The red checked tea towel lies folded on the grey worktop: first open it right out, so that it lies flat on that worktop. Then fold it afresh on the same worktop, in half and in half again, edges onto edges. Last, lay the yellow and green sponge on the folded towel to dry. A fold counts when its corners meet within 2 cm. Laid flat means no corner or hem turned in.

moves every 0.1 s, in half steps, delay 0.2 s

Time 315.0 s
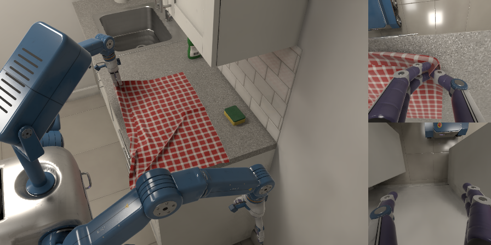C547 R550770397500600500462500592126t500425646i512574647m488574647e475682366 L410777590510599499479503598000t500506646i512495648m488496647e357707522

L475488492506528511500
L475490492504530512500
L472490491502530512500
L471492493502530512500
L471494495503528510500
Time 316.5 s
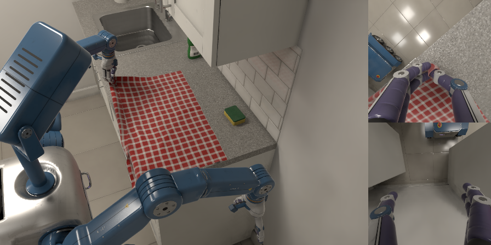C547 R550770397500600500462500592126t500425646i512574647m488574647e475682366 L402775593490599504535499594000t500506646i512495648m488496647e360705521

hold
hold
hold
hold
hold
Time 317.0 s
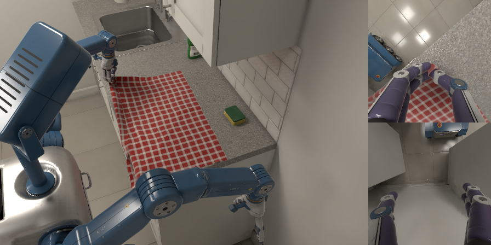C547 R550770397500600500462500592126t500425646i512574647m488574647e475682366 L402775593490599504535499594000t500506646i512495648m488496647e360705521

hold
hold
hold
hold
L486496489
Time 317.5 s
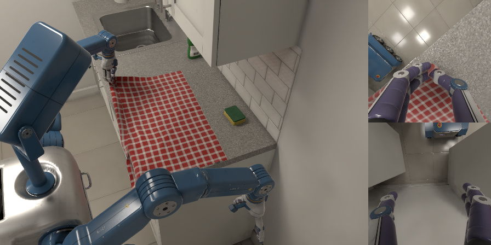C547 R550770397500600500462500592126t500425646i512574647m488574647e475682366 L402775593490599504535499594000t500506646i512495648m488496647e360705521

L480500488500498503500
L472504487499498508500
L463512486499498511500
L457516486498498514500
L456520484498496514500
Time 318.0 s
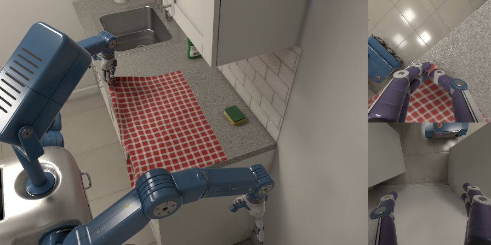C547 R550770397500600500462500592126t500425646i512574647m488574647e475682366 L399777593486599504534501594000t500506646i512495648m488496647e361705522

L456520484500496513500
L459522484502496512500
L461522483502496512500
L462524482502496512500
L462524482503496510500
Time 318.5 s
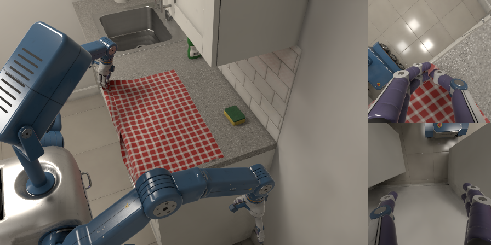C547 R550770397500600500462500592126t500425646i512574647m488574647e475682366 L392784592475597503531505595000t500506646i512495648m488496647e359709522

L466520484
L472512484501498504500
L477504485
hold
hold
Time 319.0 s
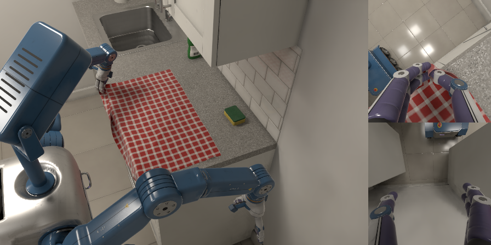C547 R550770397500600500462500592126t500425646i512574647m488574647e475682366 L387790591470595504529505596000t500506646i512495648m488496647e357712523

hold
hold
hold
hold
hold
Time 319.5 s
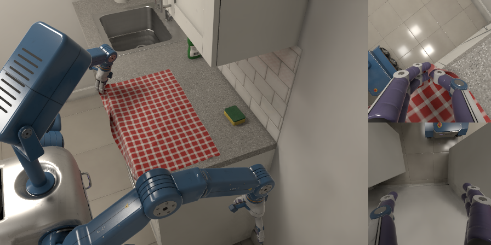C547 R550770397500600500462500592126t500425646i512574647m488574647e475682366 L387790591470595504529505596000t500506646i512495648m488496647e357712523

hold
hold
hold
hold
hold
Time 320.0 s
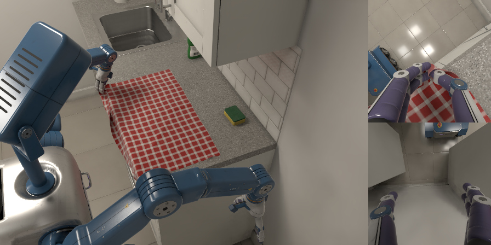C547 R550770397500600500462500592126t500425646i512574647m488574647e475682366 L387790591470595504529505596000t500506646i512495648m488496647e357712523

hold
L484492487t500488495i500509496m500507497
L486490486t500519506i500479506m500477506
L485490484t500554504i500453505m500443503
L485490484t500562501i500435499m500441501
L485490484t500551495m500455497
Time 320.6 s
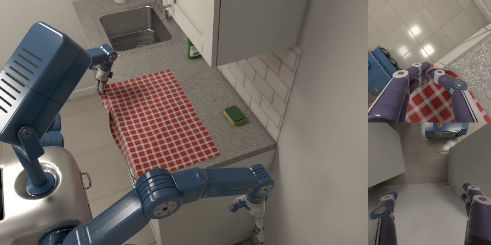C547 R550770397500600500462500592126t500425646i512574647m488574647e475682366 L388789591470595504529505596027t500522651i512479653m488477652e356712523

Lt500528493i500469492m500473493
L485490484i500487496
L486490486t500506498m500492497
L487486484501498502500
L489482483503496500500
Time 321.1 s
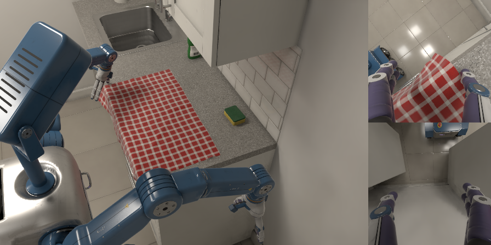C547 R550770397499600500462500592126t500425646i512574647m488574647e475682366 L388789590470595504529505596126t500574646i512426647m488428647e356712523

L490478485502494499500
L487478484
L486484486500496500500
L486490486
hold
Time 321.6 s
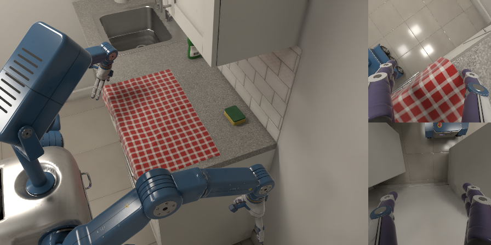C547 R550770397500600500462500592126t500425646i512574647m488574647e475682366 L389786590470595504526504597126t500576646i512426647m488426647e355711522

hold
hold
hold
hold
hold
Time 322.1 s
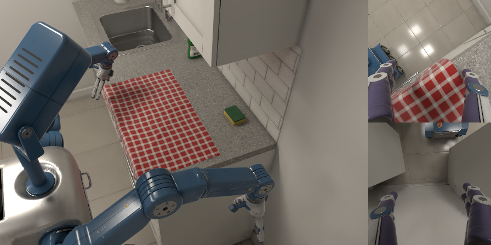C547 R550770397500600500462500592126t500425646i512574647m488574647e475682366 L389786590470595504525504597126t500576646i512426647m488426647e355711522

hold
hold
hold
hold
hold
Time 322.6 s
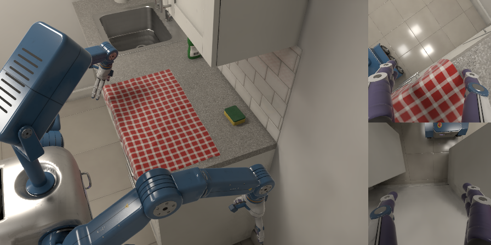C547 R550770397500600500462500592126t500425646i512574647m488574647e475682366 L389786590470595504525504597126t500576646i512426647m488426647e356711522

hold
hold
hold
hold
hold
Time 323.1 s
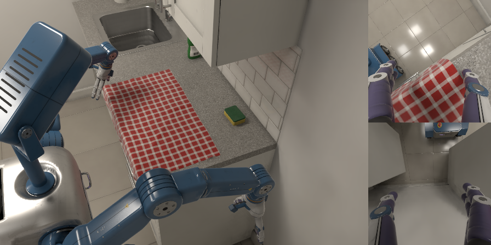C547 R550770397500600500462500592126t500425646i512574647m488574647e475682366 L389786590470595504525504597126t500576646i512426647m488426647e355711522

L500486484502496496500
L519476479504490489500
L544466475506484482500
L560464469507480477500
L570472466507478477500
L571484463504478476500
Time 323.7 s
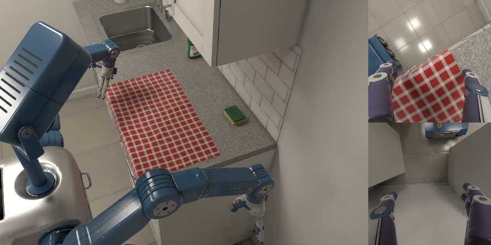C547 R550770397500600500462500592126t500425646i512574647m488574647e475682366 L400781587480598506516497599126t500576646i512426647m488426647e357707521

L572492462502478477500
L572494462502478478500
L574496458501478479500
L573496457501480479500
L573498457499482480500
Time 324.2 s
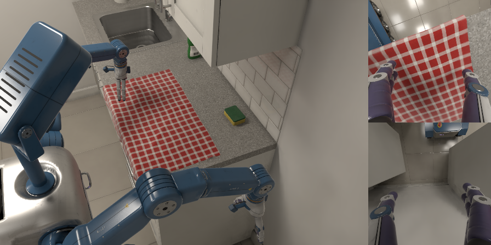C547 R550770397500600500462500592126t500425646i512574647m488574647e475682366 L423779580497600507496493600126t500576646i512426647m488426647e363700520

L574498458499482480500
L575498460499482480500
L578498460499482480500
L578498463499482480500
L581498463499482480500
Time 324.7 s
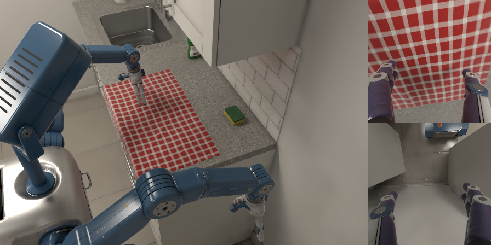C547 R550770397500600500462500592126t500425646i512574647m488574647e475682366 L445779571512599508479495598126t500576646i512426647m488426647e374692517

L579502467501484482500
L579508470501484482500
L580514472501484482500
L581520473501484482500
L580524474499486483500
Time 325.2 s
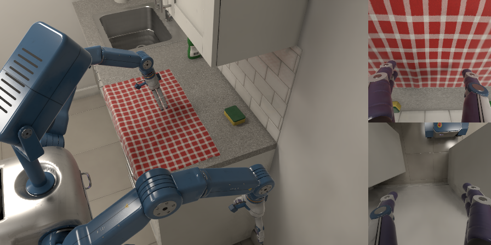C547 R550770397500600500462500592126t500425646i512574647m488574647e475682366 L469780564525596511464499593126t500576646i512426647m488426647e390688512

L576526477499486483500
L565522481500490484500
L544518485501492489500
L522518490
L507518497
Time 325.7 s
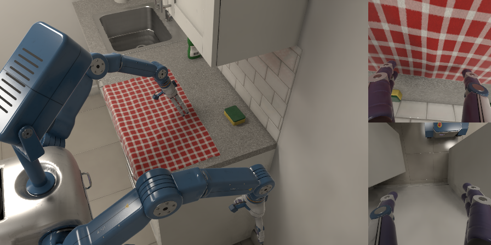C547 R550770397500600500462500592126t500425646i512574647m488574647e475682366 L488787559535593514455504589126t500576646i512426647m488426647e406691507

L500518500
L497518500
L494510499
hold
L490498498t500499500
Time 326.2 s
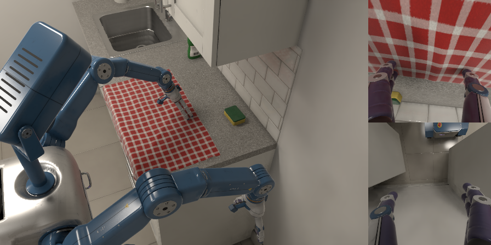C547 R550770397500600500462500592126t500425646i512574647m488574647e475682366 L491791559536592514455504589126t500576645i512426647m488426647e410694506

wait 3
L490498500t500498501
hold
L491498502
hold
hold
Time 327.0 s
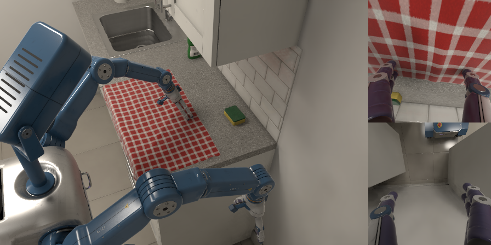C547 R550770397500600500462500592126t500425646i512574647m488574647e475682366 L491791559537592514455504589126t500575645i512426647m488426647e410694506

hold
L497500503502498499500
L504500505502498496500
L511500507502500496500
L515500509501500494500
L519500511502500493500
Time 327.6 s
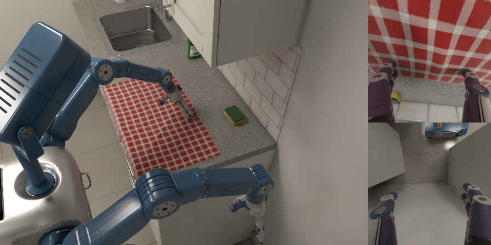C547 R550770397500600500462500592126t500425646i512574647m488574647e475682366 L493791560538591515455504589126t500575646i512426647m488426647e412695506

L520498512502498493500
L522500511502500493500
L523500512504500492500
L523500512504500492500
L523500512504498492500
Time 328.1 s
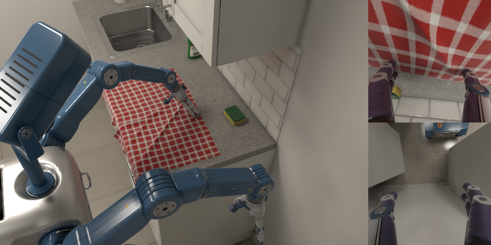C547 R550770397500600500462500592126t500425646i512574647m488574647e475682366 L500791563543589517455505589126t500575645i512426647m488426647e416700505

L522500511502498490500
L522500511502500490500
L519504508502500493500i500500499
L515508503501500494500
L511510501501500494500t500498500
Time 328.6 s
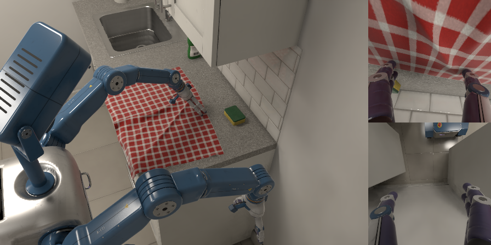C547 R550770397500600500462500592126t500425646i512574647m488574647e475682366 L508791566549585520455505589126t500575645i512426647m488426647e421706504

L507512499499500496500
L505514496
L498514491499500498500i500500501
L490514488t500499501
L483514485
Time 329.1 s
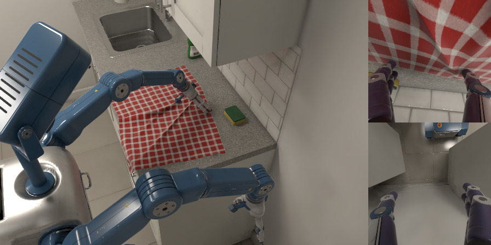C547 R550770397500600500462500592126t500425646i512574647m488574647e475682366 L515791569552583521456505589126t500575645i512426646m488426647e424712503

hold
Li500501500
hold
Lt500501500
L478516482
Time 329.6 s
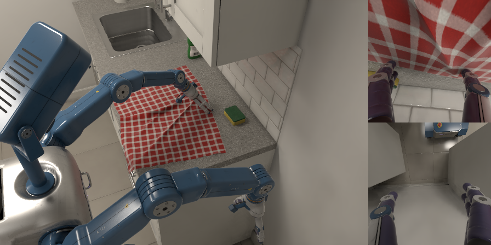C547 R550770397500600500462500592126t500425646i512574647m488574647e475682366 L515791569553582521456505589126t500574646i512426647m488426647e424713503

L478518482
hold
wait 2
L472496479494498505500
L469474474492494506500
L465462464489490506500
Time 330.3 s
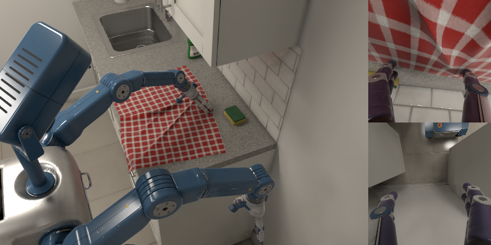C547 R550770397499600500462500592126t500425646i512574647m488574647e475682366 L515790568553582521455506589126t500575646i512426647m488426647e424711503

L464466452486486508500
L464476442483482511500
L465486438480478511500
L467490434478476510500
L469488433478474510500
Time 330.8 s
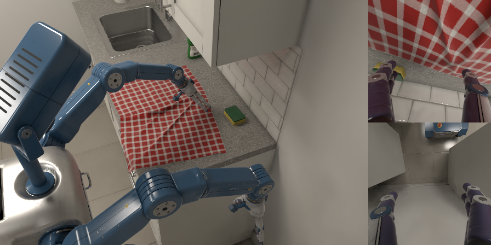C547 R550770397499600500462500592126t500425646i512574647m488574647e475682366 L509782558546587518444513582126t500575646i512426647m488426647e419696501

L472484430479472509500
L473486429480470511500
L475488428479470512500
L477490426478468510500
L475494428480468511500
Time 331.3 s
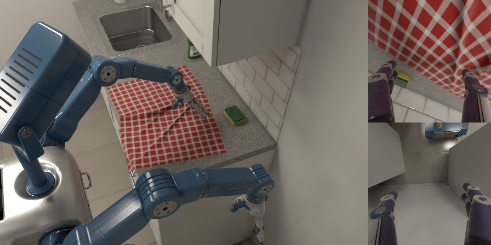C547 R550770397500600500462500592126t500425646i512574647m488574647e475682366 L503779540535593511425521563126t500575646i512426647m488426647e417685494

L472494430483470511500
L472496433483472511500
L472500433483472511500
L470504434483472511500
L470506437484472513500
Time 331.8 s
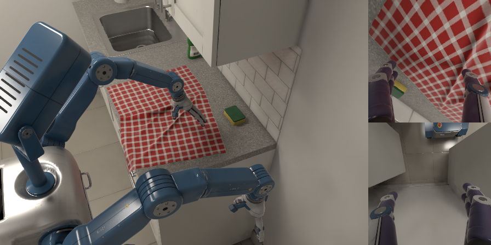C547 R550770397500600500462500592126t500425646i512574647m488574647e475682366 L498779522524597504409521537126t500575646i512426647m488426647e417678487

L470508434484472513500
L470512434487472513500
L468514435487472513500
L467516434487470513500
L466518432487470513500
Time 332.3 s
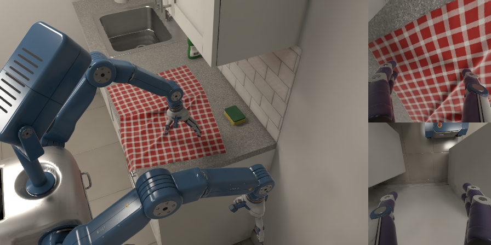C547 R550770397499600500462500592126t500425646i512574647m488574647e475682366 L491782505513599497402513511126t500575646i512426647m488426647e419674479

L467520434489472514500
L473516445492478512500
L482514458493484508500
L488516476495490504500
L492522486
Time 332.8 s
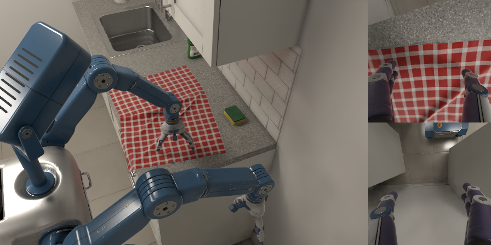C547 R550770397499600500462500592126t500425646i512574647m488574647e475682366 L484787491504600491401503488126t500575646i512426647m488426647e422672471

L494524492
L495522494
L495514497
L495504497
Lt500499500
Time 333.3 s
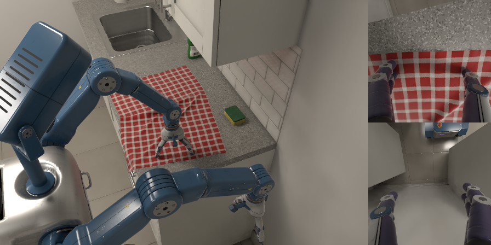C547 R550770397500600500462500592126t500425646i512574647m488574647e475682366 L483792488503599490401502487126t500576645i512426647m488426647e425674471

hold
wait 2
L503502497t500498501
L510502497499498498500
L516502495499494498500
L518502493499494498500
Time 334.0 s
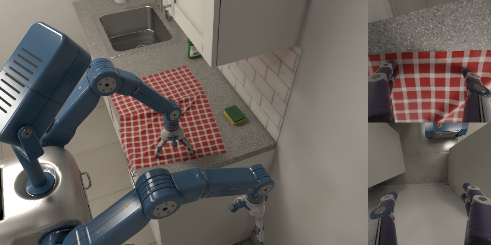C547 R549770397500600500462500592126t500425646i512574647m488574647e475682366 L484792488503599490401502486126t500577645i512426647m488425646e425675470

L522502492499494498500t500496502m500501501
L524502491499494498500
L527502491499492498500t500495502
L525504493499492498500
L527504491496492498500
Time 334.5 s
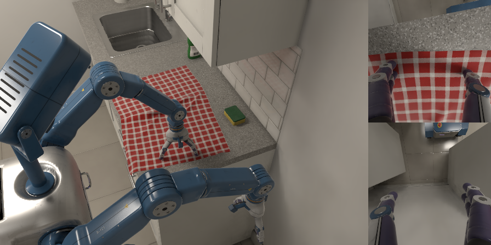C547 R549770397500600500462500592126t500425646i512574647m488574647e475682366 L490792487504599489402502481126t500576645i512426647m488426647e429677468

L527504491496492498500
L516504495m500502500
L505504496
hold
Lt500496502
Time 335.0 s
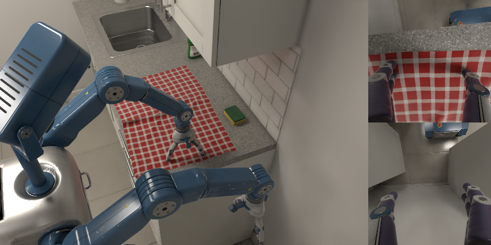C547 R550770397500600500462500592126t500425646i512574647m488574647e475682366 L495792485505599488403502475126t500575645i512426647m488426647e431680467

hold
L503502497499498498500
L507504497
L513504494500496497500t500495501m500501501
L517502492500494497500
L520502489499494498500
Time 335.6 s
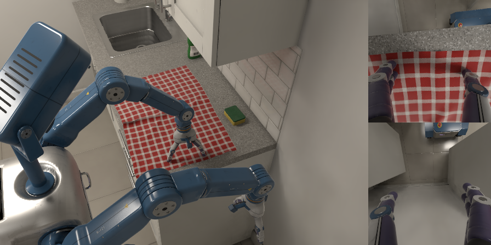C547 R549770397500600500462500592126t500425646i512574647m488574647e475682366 L497792485505599487403502475126t500576646i512426647m488426646e432681467

L521504491499494498500
L521504491497494497500t500498501
L519502492497494497500
L517502492499494498500
L513502494
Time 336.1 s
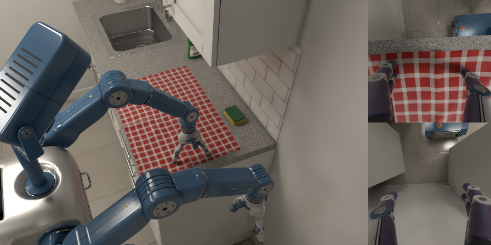C547 R549770397500600500462500592126t500425646i512574647m488574647e475682366 L502792483507599486405502469126t500574645i512426647m488426647e434684465

L507502497499498498500t500498501
hold
hold
hold
L496484498
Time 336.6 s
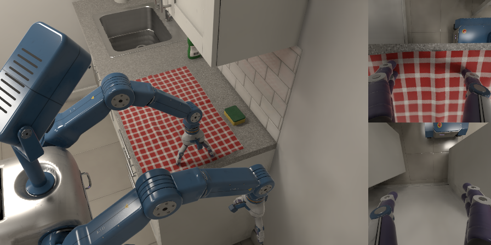C547 R550770397500600500462500592126t500425646i512574647m488574647e475682366 L505792482507599486406502467126t500575645i512426647m488426647e435685465

L494466502
L494454505502500499500t500500501m500499500
L492452509503500500500t500502500
L490450510504500502500t500502499
L492456512504500502500
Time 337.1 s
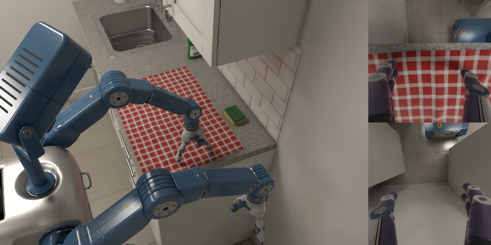C547 R550770397499600500462500592126t500425646i512574647m488574647e475682366 L505786483507599486406502467126t500573646i512426647m488426647e433681465

L493472508504500502500
hold
hold
hold
L495498497
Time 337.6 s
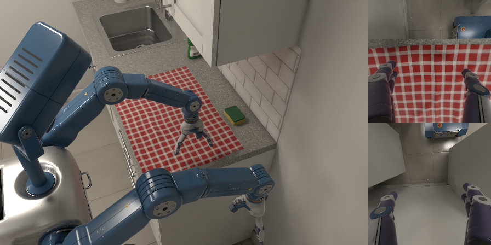C547 R550770397499600500462500592126t500425646i512574647m488574647e475682366 L504779486506599489406502467126t500575645i512426647m488425647e431678464

hold
hold
hold
hold
hold
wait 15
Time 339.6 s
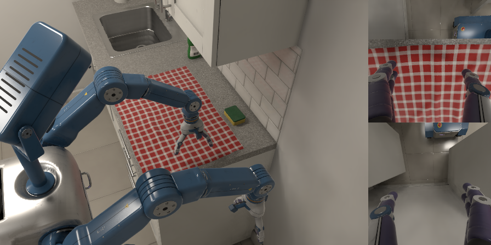C547 R550770397500600500462500592126t500425646i512574647m488574647e475682366 L504779486506599489406502467126t500575645i512426647m488426647e431678464

L496518498
L494540499
L493554498
L493550498
L495536497
L495520497
L496512498
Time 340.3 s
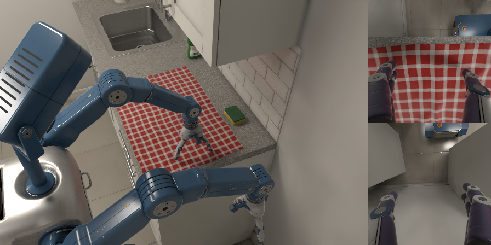C547 R550770397499600500462500592126t500425646i512574647m488574647e475682366 L503789486506599489406502467126t500575645i512426647m488426647e434683466

L495510497
L496506498
L496504495
L500502490m500501500
L502502483
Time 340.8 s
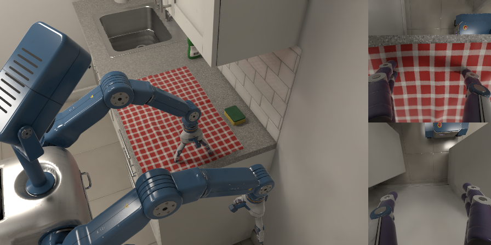C547 R550770397500600500462500592126t500425646i512574647m488574647e475682366 L503792486506599489406502467126t500575645i512426647m488425647e435684466

L505502478
L507500474m500502500
L509502470500502500500t500498501
L509502470
L506502472
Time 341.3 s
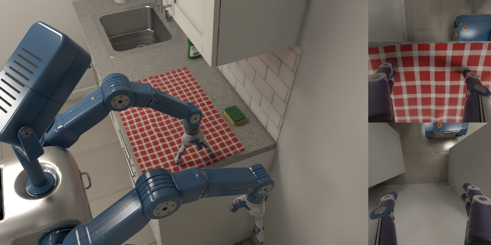C547 R550770397500600500462500592126t500425646i512574647m488574647e475682366 L505792482506599489406502467126t500576645i512426647m488426646e436685462

L505502478499500498500
L502500486
Lt500497502m500501501
hold
hold
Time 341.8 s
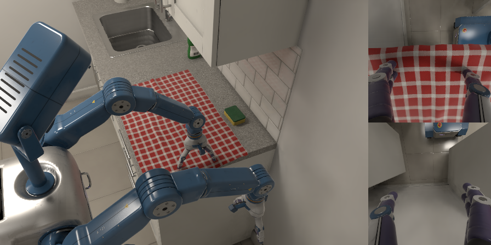C547 R550770397500600500462500592126t500425646i512574647m488574647e475682366 L507792477505599489405502468126t500576645i512426647m488426646e437685459

L496502495t500497501
hold
L497498497502504499500
L496488498503508500500
L496476501505516503500
L494464502508524507500
